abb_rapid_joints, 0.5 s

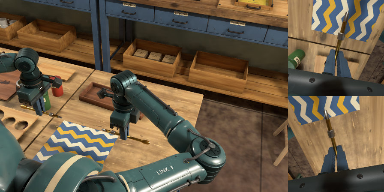R joints 74 41 -73 107 80 -99 -26, 438 -161 133, 0 0 -100, 100 -1 0, 7. L joints 77 41 -77 107 81 -96 -26, 439 159 132, 1 0 -100, -100 0 -1, 7. Torso joints 386. Base. Camera -148 -405 816, 74 23 -63, 33 -94 4
T_ROB_R: MoveAbsJ [73.5,40.9,-73.0,106.9,79.8,-99.5,-26.3], vmax, fine, tool0;
T_ROB_R: g_MoveTo 6.6;
T_ROB_L: MoveAbsJ [76.7,41.2,-77.3,107.2,81.3,-96.5,-25.7], vmax, fine, tool0;
T_ROB_L: g_MoveTo 6.6;
Set_torso [385.7];
Set_base [0.0,0.0,0.0];

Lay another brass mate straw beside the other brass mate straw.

T_ROB_R: g_MoveTo 0.0;
T_ROB_L: g_MoveTo 0.0;
Set_base [0.0,9.7,0.0];
